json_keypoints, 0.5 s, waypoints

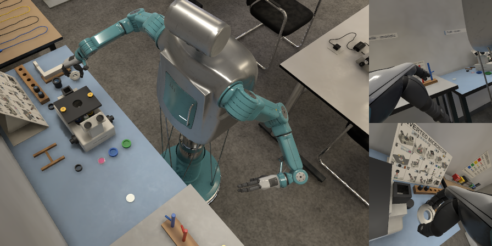R 338 -577 175, 0 0 -100, 71 -71 0, 51, tips 15 13 124, 21 79 125, 4 78 125. L 45 399 150, 46 -58 -67, -83 -1 -55, 96, tips 15 12 123, 21 -106 124, 4 -106 125. Base. Camera 665 602 1471, -38 -39 -84, -77 63 6
{"right": {"points": [338.0, -576.7, 294.9, 313.5, -551.8, 174.8, 363.3, -601.9, 175.0], "thumb": [15.3, 12.9, 124.2], "index": [21.0, 78.7, 125.2], "middle": [4.1, 78.3, 125.4]}, "left": {"points": [-9.7, 468.9, 231.0, -3.1, 398.7, 118.0, 93.5, 400.1, 182.2], "thumb": [15.2, 12.0, 123.1], "index": [21.2, -105.7, 124.2], "middle": [4.1, -106.2, 125.3]}, "base": [0.0, 0.0, 0.000]}

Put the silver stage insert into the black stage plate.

{"right": {"points": [379.2, -476.6, 335.5, 362.2, -453.7, 215.6, 394.5, -499.6, 215.4], "thumb": [16.1, 26.3, 122.5], "index": [20.9, 71.7, 124.7], "middle": [4.6, 71.5, 124.1]}}
